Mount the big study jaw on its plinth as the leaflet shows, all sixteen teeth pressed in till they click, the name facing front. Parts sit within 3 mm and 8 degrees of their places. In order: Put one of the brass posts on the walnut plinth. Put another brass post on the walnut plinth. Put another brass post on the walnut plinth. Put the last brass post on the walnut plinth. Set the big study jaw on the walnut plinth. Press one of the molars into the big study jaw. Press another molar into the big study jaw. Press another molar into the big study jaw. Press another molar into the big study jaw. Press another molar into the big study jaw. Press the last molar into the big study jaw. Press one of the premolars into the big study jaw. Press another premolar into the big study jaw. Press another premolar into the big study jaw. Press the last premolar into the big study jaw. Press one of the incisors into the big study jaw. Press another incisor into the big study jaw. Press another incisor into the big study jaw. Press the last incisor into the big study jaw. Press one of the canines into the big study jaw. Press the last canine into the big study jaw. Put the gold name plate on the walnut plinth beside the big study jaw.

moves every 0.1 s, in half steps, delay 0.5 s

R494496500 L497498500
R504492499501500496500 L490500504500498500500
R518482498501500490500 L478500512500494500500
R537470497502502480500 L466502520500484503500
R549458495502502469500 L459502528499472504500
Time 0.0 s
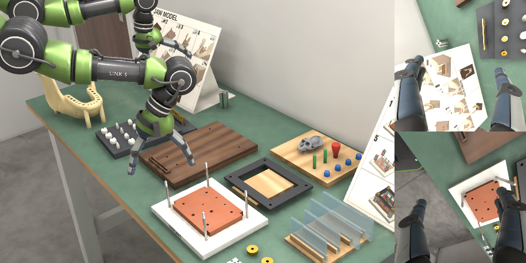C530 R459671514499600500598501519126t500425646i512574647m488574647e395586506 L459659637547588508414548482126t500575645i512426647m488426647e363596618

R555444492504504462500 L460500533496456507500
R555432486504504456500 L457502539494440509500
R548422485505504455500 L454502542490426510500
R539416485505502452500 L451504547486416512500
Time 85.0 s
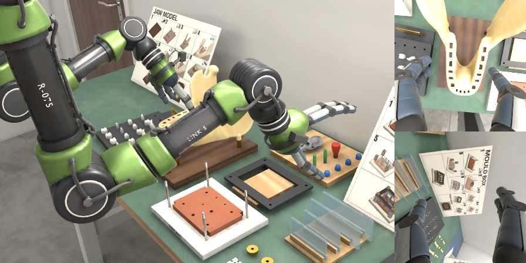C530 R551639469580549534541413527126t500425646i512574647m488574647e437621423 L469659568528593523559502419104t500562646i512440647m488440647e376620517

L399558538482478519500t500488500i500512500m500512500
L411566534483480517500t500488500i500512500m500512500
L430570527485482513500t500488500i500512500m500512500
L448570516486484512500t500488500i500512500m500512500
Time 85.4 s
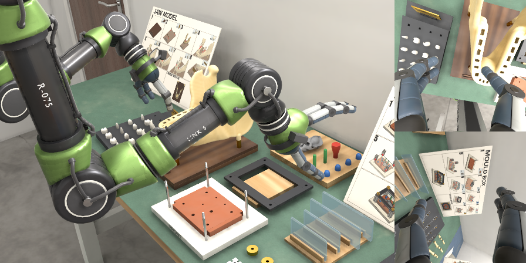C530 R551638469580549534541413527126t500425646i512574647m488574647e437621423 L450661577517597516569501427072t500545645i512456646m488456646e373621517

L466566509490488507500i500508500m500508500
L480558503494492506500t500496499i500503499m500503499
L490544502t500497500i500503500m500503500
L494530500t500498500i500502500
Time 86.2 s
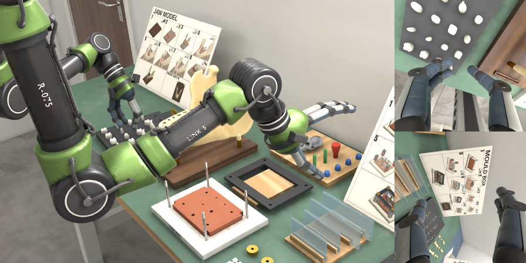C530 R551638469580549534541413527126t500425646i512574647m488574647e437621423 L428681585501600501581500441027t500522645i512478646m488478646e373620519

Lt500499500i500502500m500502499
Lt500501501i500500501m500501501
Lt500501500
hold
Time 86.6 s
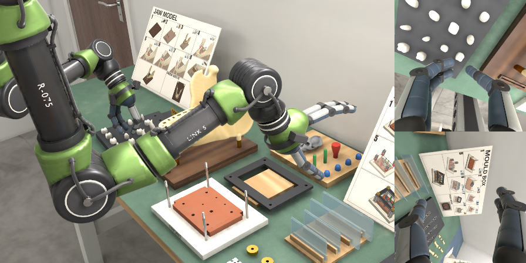C530 R551638469580549534541413527126t500425646i512574647m488574647e437621423 L428685585500600501581500442020t500518644i512481646m488480646e373620520

L499500499
L499512501
L497528503
L496538504
L496540501
L497532500
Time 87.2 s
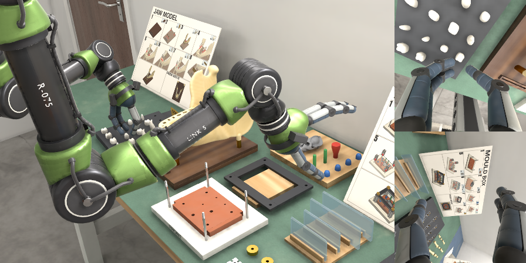C530 R551638469580549534541413527126t500425646i512574647m488574647e437621423 L428685585500600501581500442020t500519645i512482647m488482647e373620519

L499524499
L499512499
hold
hold
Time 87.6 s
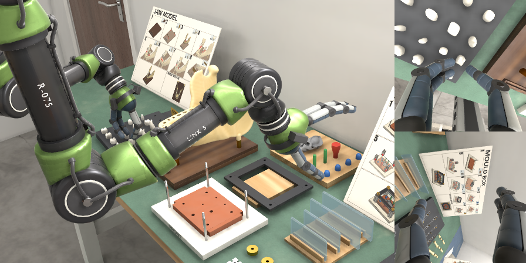C530 R551638469580549534541413527126t500425646i512574647m488574647e437621423 L428691586500600501581500442020t500519645i512482647m488482647e374620521

hold
Lt500493499i500508497
hold
Lt500493499i500508497
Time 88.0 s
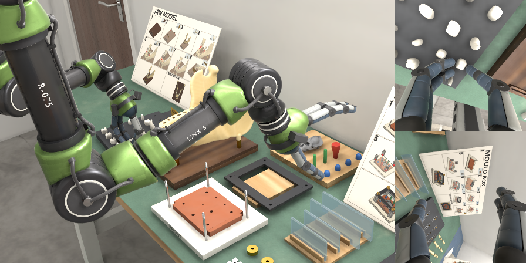C530 R551638469580549534541413527126t500425646i512574647m488574647e437621423 L427694586500600501581500442020t500519645i512482647m488482647e374620521

Lt500493499i500508497
Lt500493499
Lt500493498
hold
L497500500
hold
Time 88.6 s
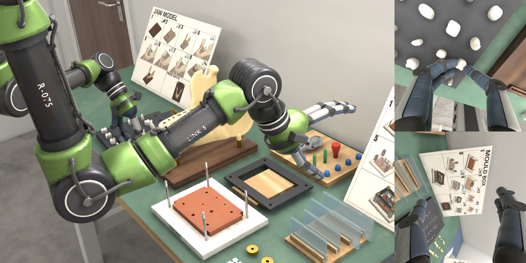C530 R551638469580549534541413527126t500425646i512574647m488574647e437621423 L427694586500600501581500442012t500514645i512487645m488482647e374620521

hold
L499496499
L499490499
L499484499
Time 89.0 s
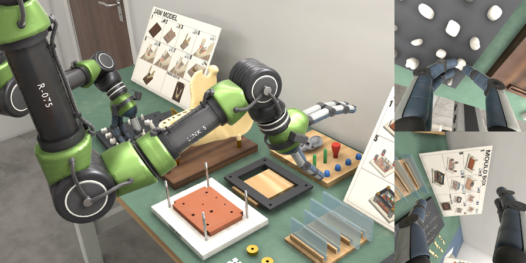C530 R551638469580549534541413527126t500425646i512574647m488574647e437621423 L428694586500600501581500442011t500513645i512487645m488482647e374620521

L500478500
L503470500
L510458498
L525442494
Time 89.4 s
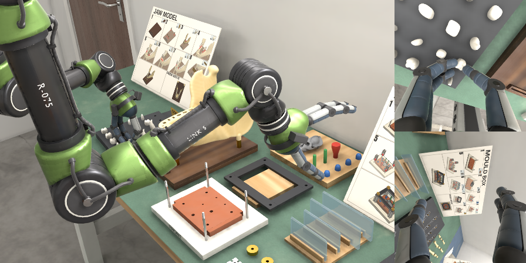C530 R551638469580549534541413527126t500425646i512574647m488574647e437621423 L427694586500600501581500442011t500513645i512487645m488482647e374620521

L544428489500498500500
L563414486500496500500
L580406483500494500500
L592402483500494500500
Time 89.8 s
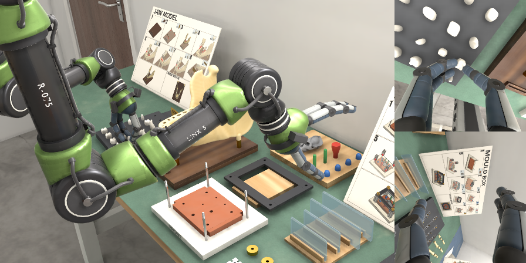C530 R551638469580549534541413527126t500425646i512574647m488574647e437621423 L428690586500600501581500442011t500512645i512487645m488482647e374620521

L599402481500494500500
L604408481500494500500
L606418483499494499500
L606434483499494499500
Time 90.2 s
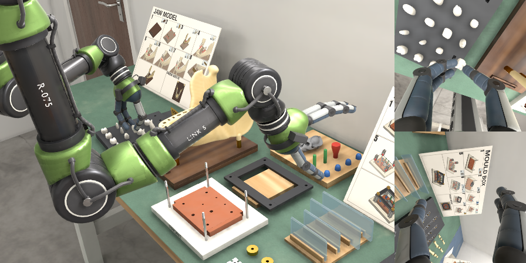C530 R551638469580549534541413527126t500425646i512574647m488574647e437621423 L436678585500600501582501443011t500512645i512487645m488482647e376620522

L602452484499494499500
L590476484499494499500
L576496485
L555512486
